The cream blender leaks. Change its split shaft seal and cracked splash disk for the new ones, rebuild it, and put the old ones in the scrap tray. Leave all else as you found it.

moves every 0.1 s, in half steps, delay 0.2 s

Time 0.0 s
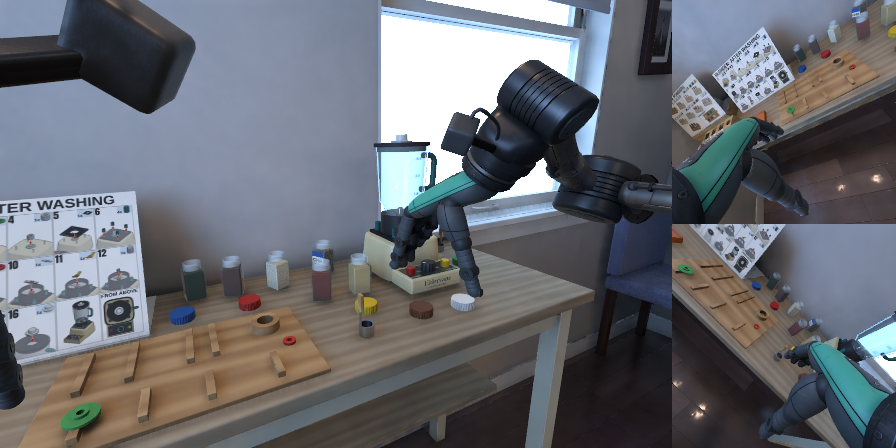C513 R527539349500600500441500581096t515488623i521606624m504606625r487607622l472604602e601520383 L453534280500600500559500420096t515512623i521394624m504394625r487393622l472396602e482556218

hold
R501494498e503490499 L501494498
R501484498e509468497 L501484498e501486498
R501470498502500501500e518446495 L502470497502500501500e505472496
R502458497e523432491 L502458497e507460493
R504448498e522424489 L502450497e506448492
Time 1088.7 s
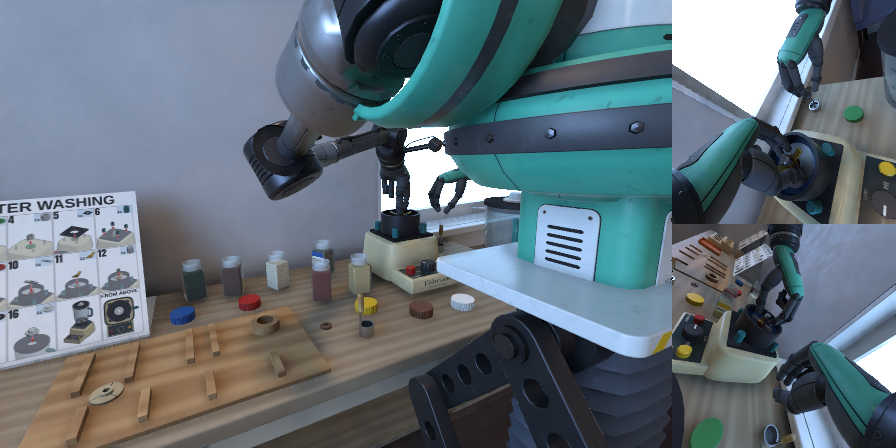C513 R573546486474596502404474506010t515535624i521559625m504560625r488560622l473562609e633453429 L539542465500600502470501405024t515473624i523433625m507434626r490460566l478461559e477504376

L500496500500464500500
L500498500500460500500
L500500500500460500500
L500500500500460500500
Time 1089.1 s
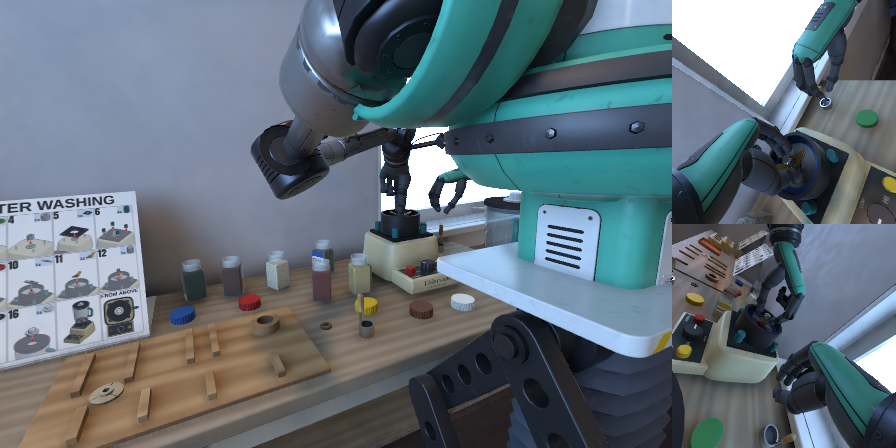C513 R573546486474596502404474506010t515535624i521559625m504560625r488560622l473562609e633453429 L539541465500600500493500400024t515472624i523433625m507434626r490460566l478461559e480505377

L500500500500458500500
L500498500500458500500
L500498500499460502500e527494514
L500498500499460502500e529492515
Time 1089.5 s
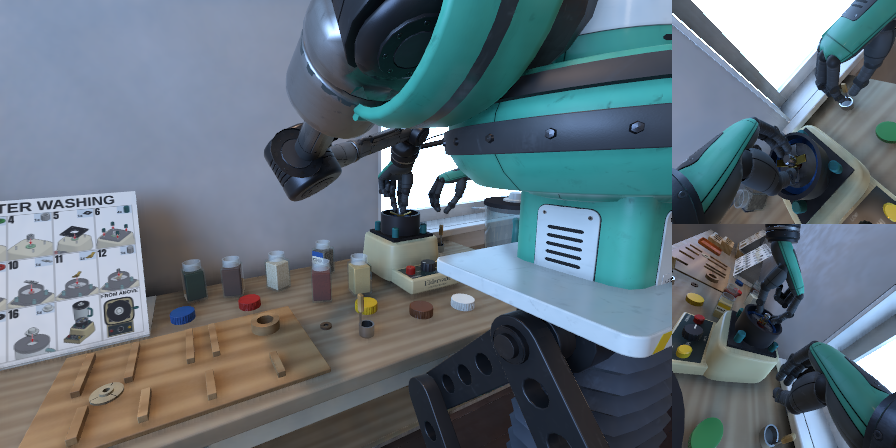C513 R573546486474596502404474506010t515535624i521559625m504560625r488560622l473562609e633453429 L539541465501600500522500402024t515472624i523433625m507434626r490460566l478461559e486505379

L500500500499460502500
L500500500500460500500e531490514
L500500500500460500500e526474518
L500498500500460500500e523462523
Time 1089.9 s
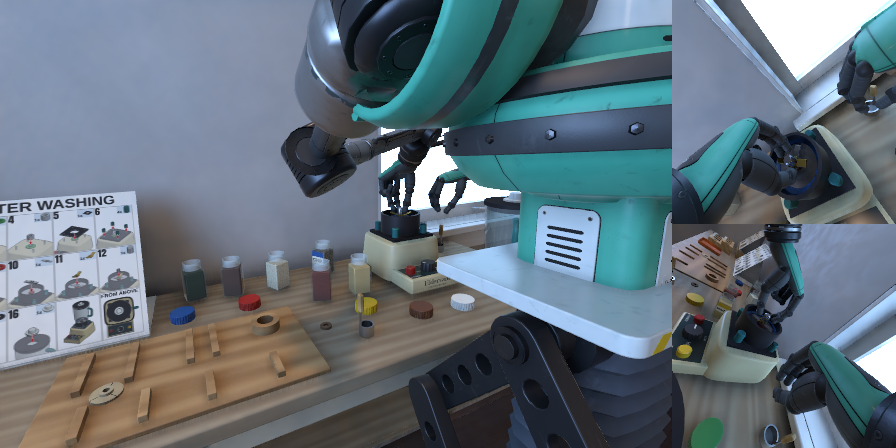C513 R573546486474596502404474506010t515535624i521559625m504560625r488560622l473562609e633453429 L539541466501600500548500412024t515472624i523433625m507434626r490460566l478461559e491504382

L500498500499460502500e525458524
L500500500499460502500e529460522
L500500500500460500500e531462519
L500502500500460500500e533466515
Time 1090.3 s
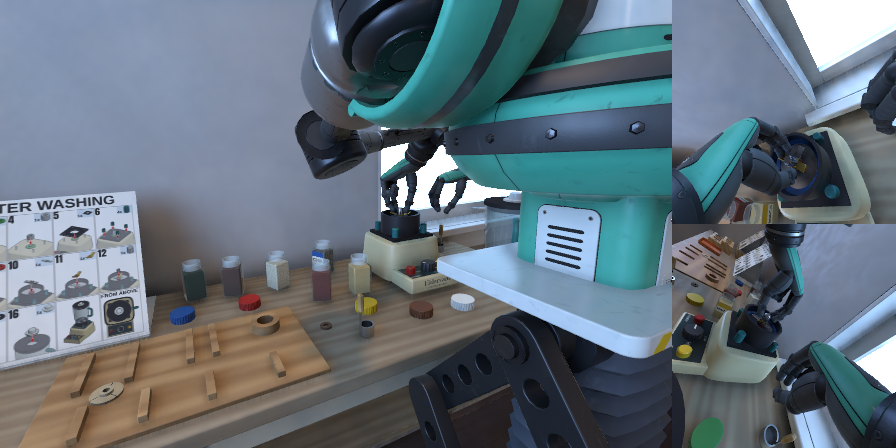C513 R573546486474596502404474506010t515535624i521559625m504560625r488560622l473562609e633453429 L539541466500600500571500430024t515472624i523433625m507434626r490460566l478461559e496496387

L498504499500464500500e534474511
L498504499500474500500e527482507
L498502499500484500500m500498500e518486505
L498504499500492500500
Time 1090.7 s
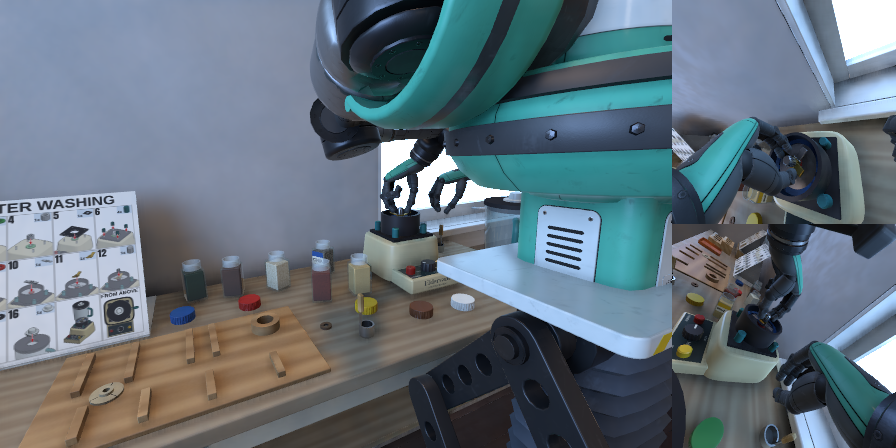C513 R573546486474596502404474506010t515535624i521559625m504560625r488560622l473562609e633452429 L539542466500600500586500449023t515472624i523433625m507435625r490460566l478461559e503491389

hold
Lm499497501
hold
hold
L500500500t501497500i500503500m500500501
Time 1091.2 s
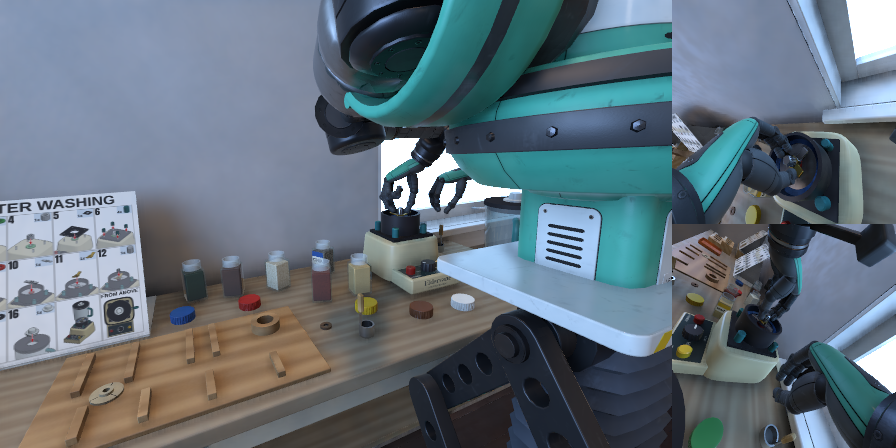C513 R573546486474596502404474506010t515535624i521559625m504560625r488560622l473562609e633453429 L539542466500600501588500452023t515472624i523433625m506435624r490460566l478461559e504490389

L502498501t500495500i500504500m500503501e502490504
Lt500495500i500505500
L501498503500500500500t500495500i500505500m500504500
Lt501495500i500505500m500505500
Lt501495500i500505500
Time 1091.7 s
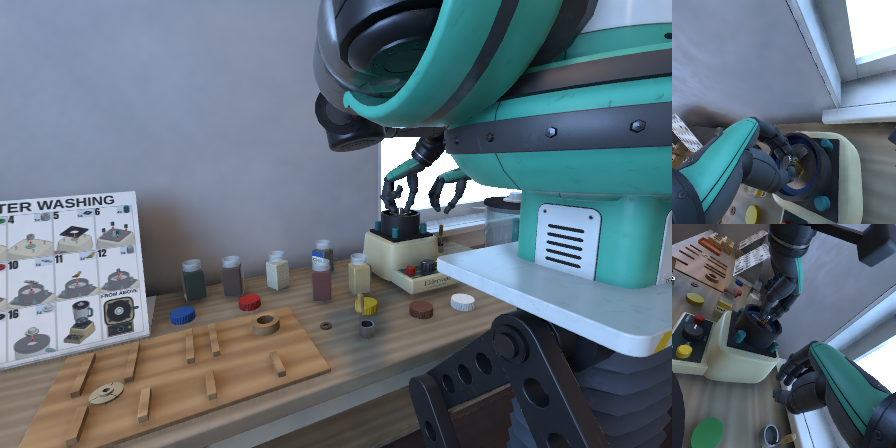C513 R573546486474596502404474506010t515535624i521559625m504560625r488560622l473562609e633453429 L539542466500600500588500452015t514468625i523438625m506438625r490460566l478461559e504489390

Lt501500500i501500500m500505500
Li500500499m501505500
Lt501491498i499505499m500502499
Lt502480493i498510497m500505496r500500497l501500498
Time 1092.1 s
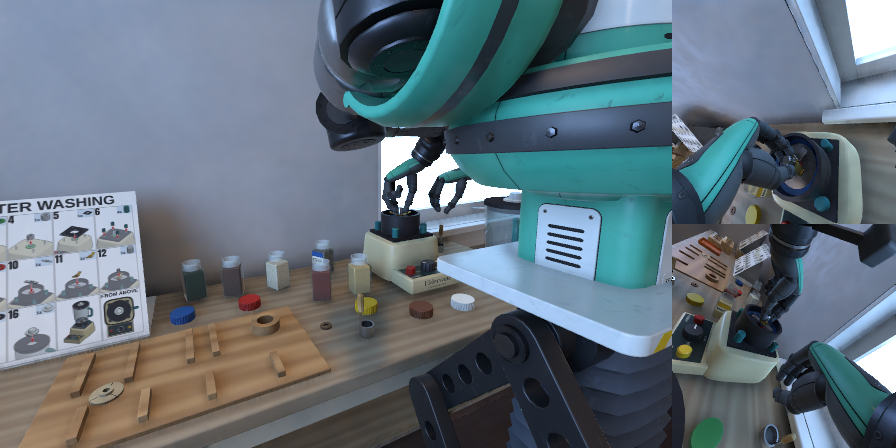C513 R573546486474596502404474506010t515535624i521559625m504560625r488560622l473562609e633453429 L539542466500600500588500452011t514467625i524440626m506442626r490460566l478461559e504488390

Lt502475491i498511496m499507495
L500502500t503478492i498511496r500500497l501499497
Lt504479492i498512496m500508497r500500497
L500504500500504500500r500500497l500500498
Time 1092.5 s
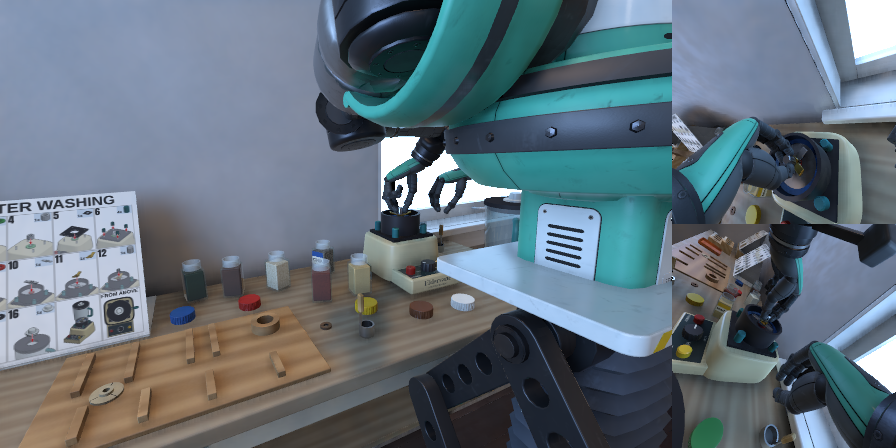C513 R573546486474596502404474506010t515535624i521559625m504560625r488560622l473562609e633453429 L539542466500600500588500452006t513464624i524442626m506443624r490460564l479461557e504489390

L500504500500512500500t505477491i497513495m500508496r500500497l500500498
L500506500500518500500t505474489i497514494m499510495r500500497l500500498
L499506502500522500500t505472488i497516494l500499498
L500504500498524499500i497515494r500499497l500499498
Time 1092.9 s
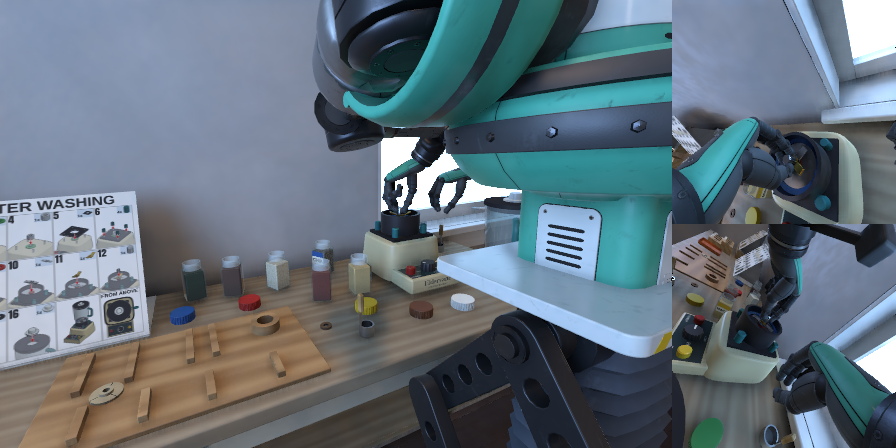C513 R573546486474596502404474506010t515535624i521559625m504560625r488560622l473562609e633453429 L539542466500600501584501446005t514464624i524442625m506444624r490460560l479460554e502489389

L500504500498526499500t506472488l500499498
L502504501498528499500
L502504501500530500500
L500504500500532500500t507473488i496515494r500499499
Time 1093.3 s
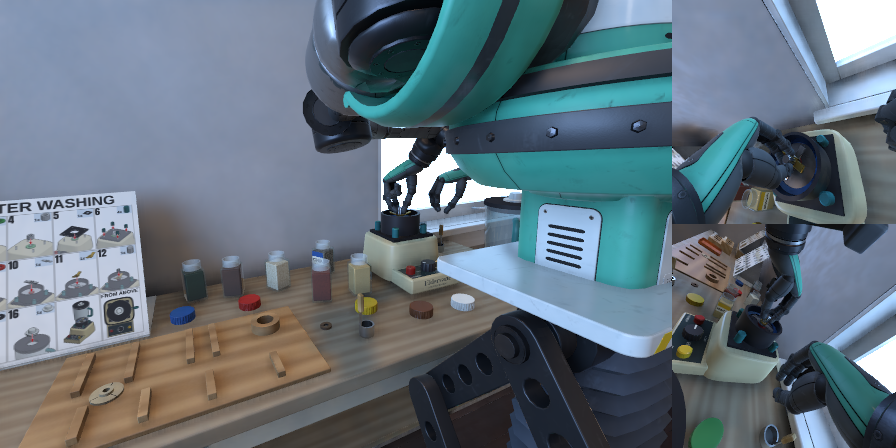C513 R573546486474596502404474506010t515535624i521559625m504560625r488560622l473562609e633453429 L539542466500600500576500434004t513463624i525443625m506445624r490459557l478459552e496489389

L500504500500534500500
L500506500498536499500
L502504501498538499500
L502504501498538499500
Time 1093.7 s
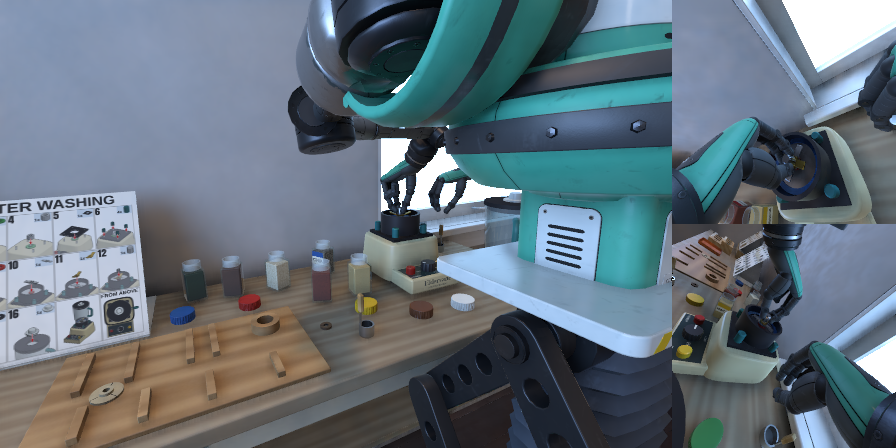C513 R573546486474596502404474506010t515535624i521559625m504560625r488560622l473562609e633453429 L539542466500600501557501418004t514463624i523442626m506445624r490458556l478459551e490490387

L502506501500538500500i497517493r499499499
L502504501500540500500
L502504501498540499500
L502506501498542499500
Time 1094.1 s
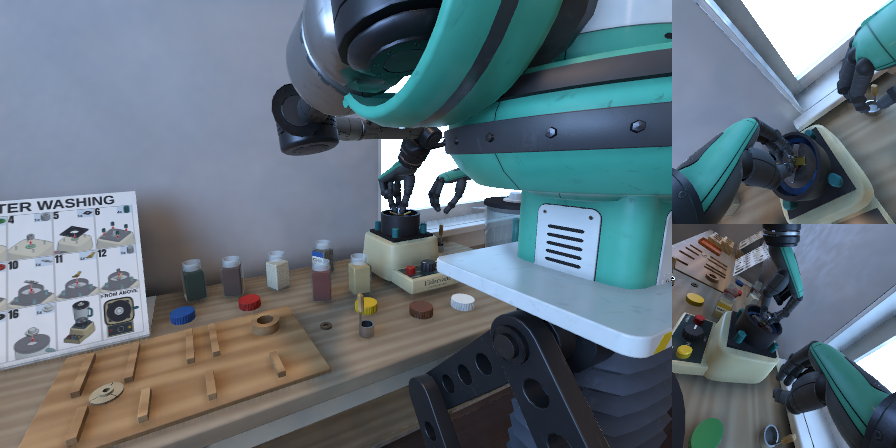C513 R573546485474596502404474506010t515535624i521559625m504560625r488560622l473562609e633453429 L539542466500600501536501407004t514463624i524442626m506445624r490458556l478459551e483490385

L503506499498542499500
L501504498500542500500m500507497
L503504499500542500500
L503506499498544499500
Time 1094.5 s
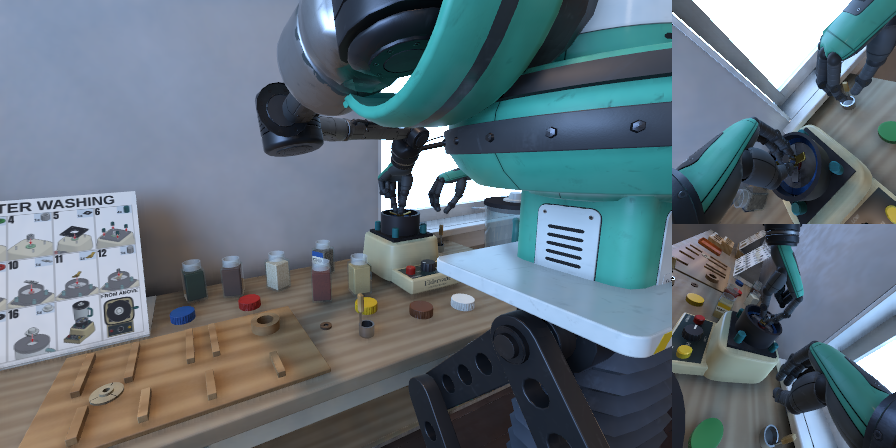C513 R573546486474596502404474506010t515535624i521559625m504560625r488560622l473562609e633453429 L539542466500600500509500400004t514463624i524442626m506445624r490457556l478459551e477490382

L503506499498544499500
L503504499498544499500
L503504499500542500500
L504506498500542500500
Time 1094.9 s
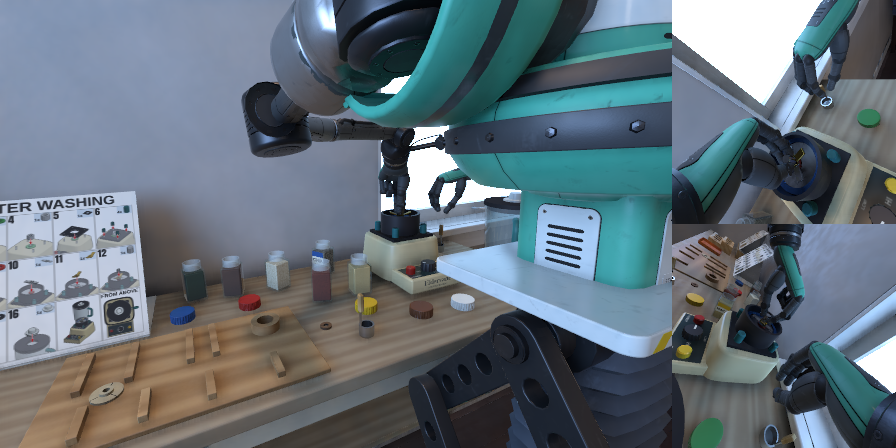C513 R573546486474596502404474506010t515535624i521559625m504560625r488560622l473562609e633453429 L538542466500600500479500402004t514463624i524442626m506446624r490457556l478459551e474490380

L502506497500542500500
L502504497498542499500
L504504498497540501500
L504506498497540501500i497519492m499506497
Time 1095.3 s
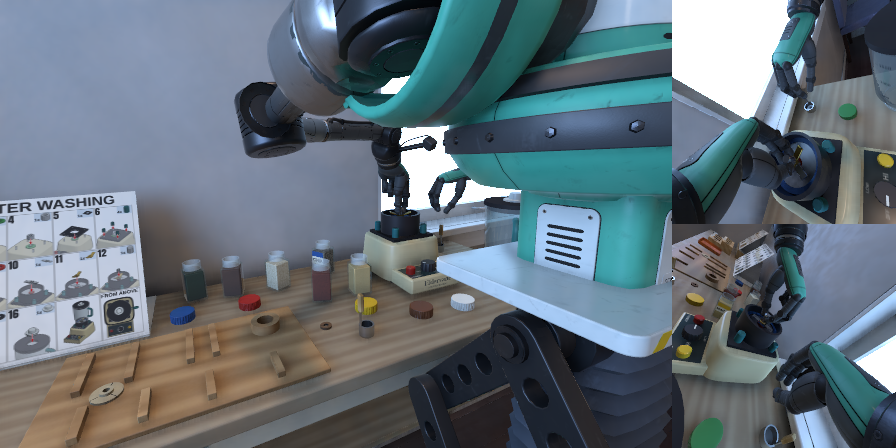C513 R573546486474596502404474506010t515535624i521559625m504560625r488560622l473562609e633453429 L538542466500600501449501414004t516463624i524441626m506446624r490457556l478459551e473490379

L504506498500540500500
L504504498500534500500t503473488i497516494m500506497
L504502498500524500500t504477489
L504504498498516499500
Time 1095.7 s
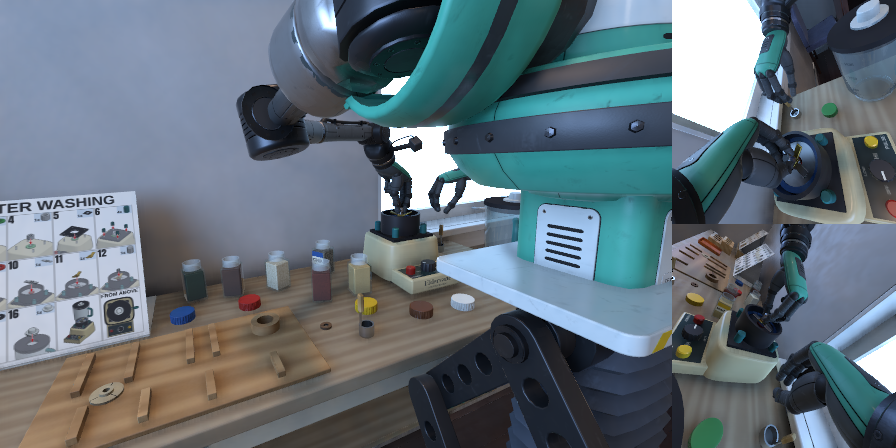C513 R573546486474596502404474506010t515535624i521559625m504560625r488560622l473562609e633453429 L538543466500600500431500428000t513458622i525444625m505451621r489457555l478459551e474491380

L507506500498512499500i496517493m500503498
L511506498497512501500t503480491
L514508490497512501500t502487494m500499501
L502504489499512502500t501496498i496509497
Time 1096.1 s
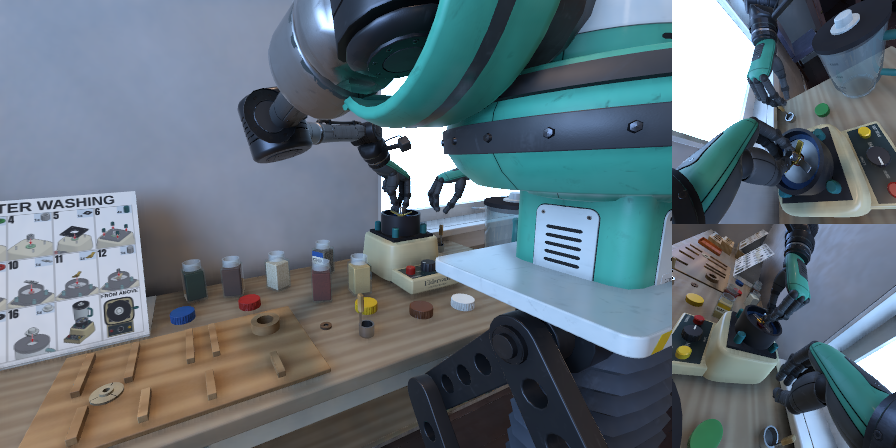C513 R573546486474597502404474506010t515535624i521559625m504560625r488560622l473562609e633453429 L538542467500600500423501437000t517440615i524449623m506456619r490457555l478459551e476491381

L496500492500512500500t501496498m500500501
L497498498500500500500t501496498i498508497
Li498509496m500501500
Li498510496
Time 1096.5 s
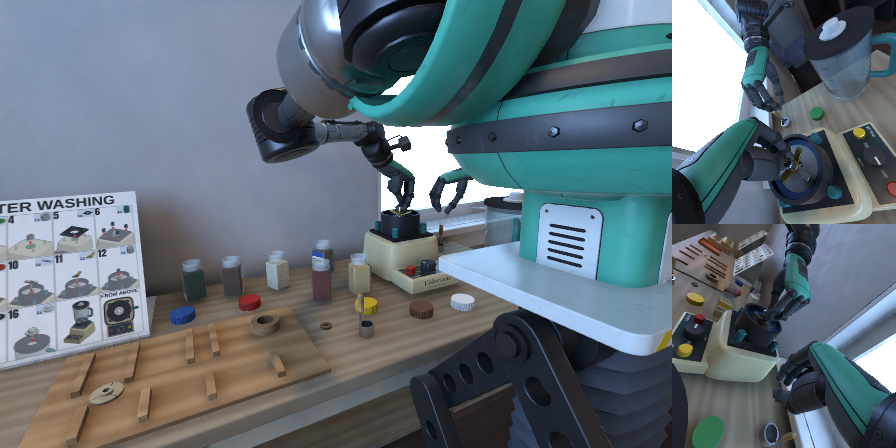C513 R574546486474596502404474506010t515535624i521559625m504560625r488560622l473562609e634453428 L539542466500600501419501442000t516440616i522450624m505456619r489457555l478459551e477492381

Lt501495498
hold
Li499505498
Li500495501
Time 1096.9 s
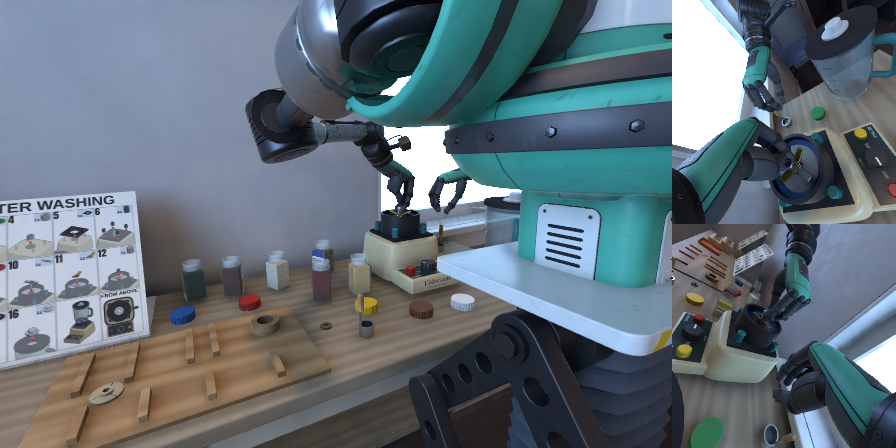C513 R574546486474596502404474506010t515535624i521559625m504560625r488560622l473562609e633453429 L539542466500600501420500440000t516440616i523451624m505457619r489457555l478459551e477492381

Li499494501
Lt501495497i499494501
Li499494500
Li499494500
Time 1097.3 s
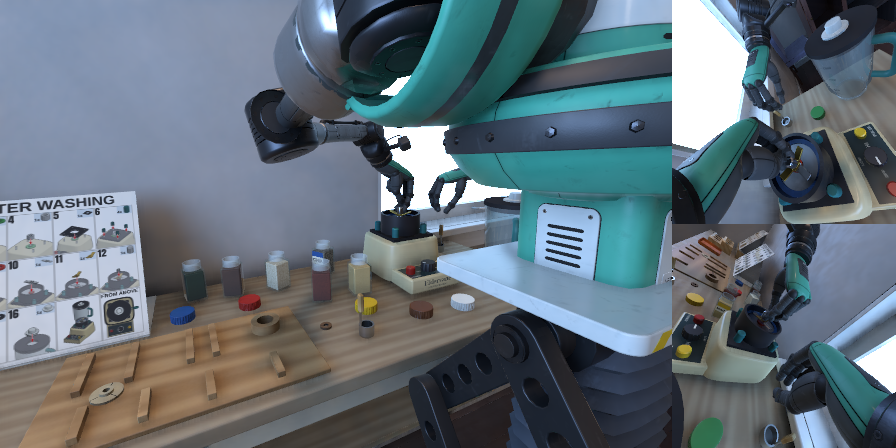C513 R573546486474596502404474506010t515535624i521559625m504560625r488560622l473562609e633453429 L538542466500600500420500439000t516438616i523446625m505456620r489457555l478459551e476492381

Li499493501
Li499491502
hold
hold
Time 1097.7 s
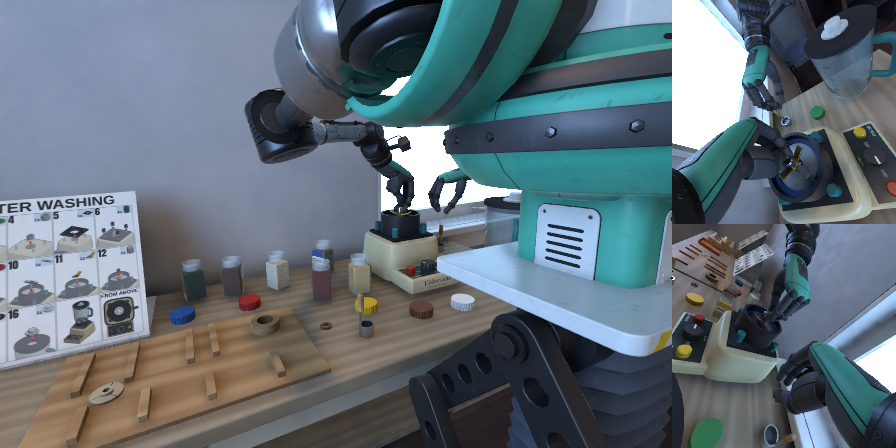C513 R573546486474596502404474506010t515535624i521559625m504560625r488560622l473562609e633453429 L538542466500600500420500439000t516436615i522442624m505457619r489457555l478459551e476492381

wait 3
L501498498
hold
hold
L501496498
L501494498
L501490498
L501486498
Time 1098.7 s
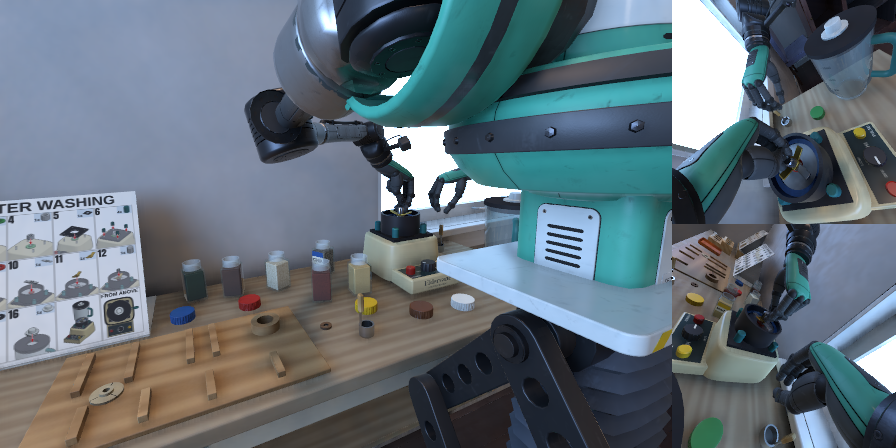C513 R573546486474596502404474506010t515535624i521559625m504560625r488560622l473562609e633453429 L539542466500600500420500439000t516436614i522442624m505457619r489457555l478459551e476492381

L501486498
L499488497i499494501
L498490499
L498492499
